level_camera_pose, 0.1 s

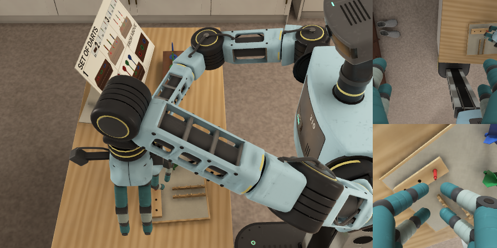R -90 1102 690, 8 100 -3, 49 -1 87, 13, tips 18 -15 131, 19 14 131, -19 14 131, -19 -14 131. L -90 669 394, 0 100 0, -3 0 100, 112, tips 19 66 131, 19 -66 131, -19 -66 131, -19 66 131. Base. Camera 1194, -1 78 63, 100 1 0
R477775423508600497549499587013t500500500i500500500m500500500r500500500 L477667348500600500497500600112t500500500i500500500m500500500r500500500 B500500500

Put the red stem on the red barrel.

R477779422508600496548500588013t500501500 L477667349
